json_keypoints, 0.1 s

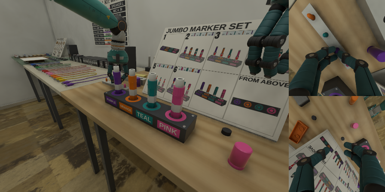R 496 18 168, 0 0 -100, -84 55 0, 35, tips 0 -27 146, 12 26 147, -12 26 147. L 515 511 34, -3 11 -99, 76 -64 -9, 0, tips 0 9 145, 12 -11 147, -12 -5 146. Base. Head 40 25. Camera 175 59 208, 70 58 -42, 64 -77 0
{"right": {"points": [495.9, 18.0, 287.7, 519.5, 2.6, 167.8, 473.1, 32.8, 167.6], "thumb": [0.0, -26.6, 145.6], "index": [11.5, 25.6, 146.8], "middle": [-11.5, 26.1, 147.0]}, "left": {"points": [518.4, 498.5, 153.2, 522.4, 505.0, 33.1, 507.1, 517.8, 34.9], "thumb": [0.0, 9.2, 145.4], "index": [11.5, -10.6, 147.1], "middle": [-11.5, -5.1, 145.6]}, "base": [0.0, 0.0, 0.000], "head": [0.697, 0.429]}

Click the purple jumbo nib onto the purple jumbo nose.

{"right": {"points": [495.8, 17.9, 287.9, 519.3, 2.6, 168.0, 473.2, 32.6, 167.7], "thumb": [0.0, -26.4, 145.5], "index": [11.5, 25.7, 146.7], "middle": [-11.5, 26.2, 146.9]}, "left": {"points": [516.6, 495.8, 172.2, 520.8, 502.3, 52.1, 505.5, 515.1, 53.9], "thumb": [0.0, 1.3, 141.8], "index": [11.5, -1.6, 144.2], "middle": [-11.5, -2.1, 143.6]}, "head": [0.695, 0.429]}
